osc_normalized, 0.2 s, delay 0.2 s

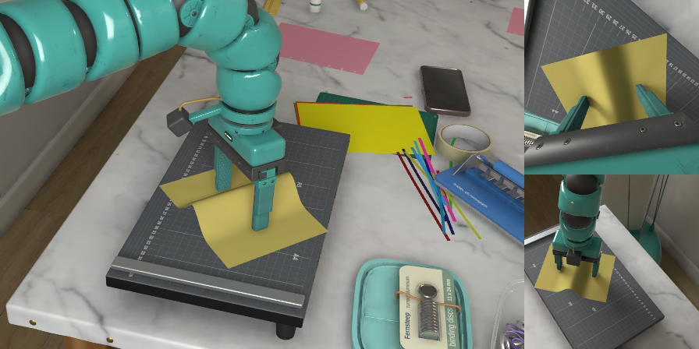R 615 -48 809, 0 0 -100, 0 100 0, 84. Camera 178 -721 1428, 46 67 -58, 85 -53 7

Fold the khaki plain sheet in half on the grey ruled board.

[-0.004, 0.003, 0.019, 0.001, 0.002, 0.011, -0.45]
